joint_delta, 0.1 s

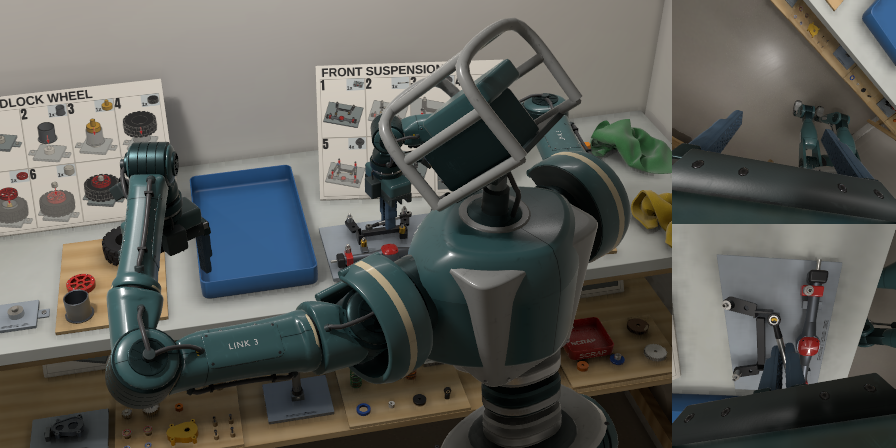R joints 86 41 -92 95 -94 86 -25, 487 -190 78, -1 -1 -100, -98 20 0, 6. L joints 127 78 -95 113 111 -115 40, 339 372 308, 0 0 -100, 0 -100 0, 110. Torso joints 405. Base. Camera -733 849 1213, 65 -49 -58, -61 -79 -3

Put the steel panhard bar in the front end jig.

R487471497467489483483494 B500500500
